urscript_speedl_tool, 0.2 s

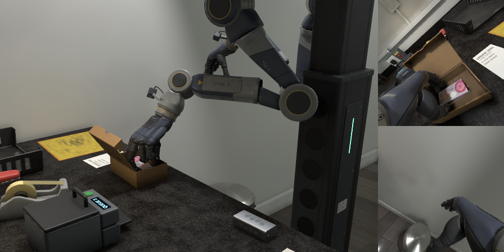R 107 327 1581, 0 100 0, -64 0 77, 96, tips 15 -12 123, 21 106 124, 4 106 125, -13 107 122, -28 104 102. L -116 449 1027, -1 100 -1, 76 1 65, 39, tips 15 -21 124, 24 -78 125, 6 -71 124, -10 -40 66, -22 -39 60. Camera 485, 0 31 95, 100 0 0

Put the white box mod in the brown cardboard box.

speedl(in_tool([0.000, 0.000, 0.000, 0.00, 0.00, 0.00]), a=5) # right
rq_move(0) # right
set_thumb([0.000, 0.000, 0.000]) # right
set_index([0.000, 0.000, 0.000]) # right
set_middle([0.000, 0.000, 0.000]) # right
set_ring([0.000, 0.000, 0.000]) # right
set_little([0.000, 0.000, 0.000]) # right
speedl(in_tool([0.000, 0.000, 0.000, 0.00, 0.00, 0.00]), a=5) # left
rq_move(99) # left
set_thumb([0.000, 0.019, -0.001]) # left
set_index([0.000, 0.000, 0.000]) # left
set_middle([0.000, -0.017, 0.002]) # left
set_ring([0.000, 0.000, 0.000]) # left
set_little([0.000, 0.000, 0.000]) # left
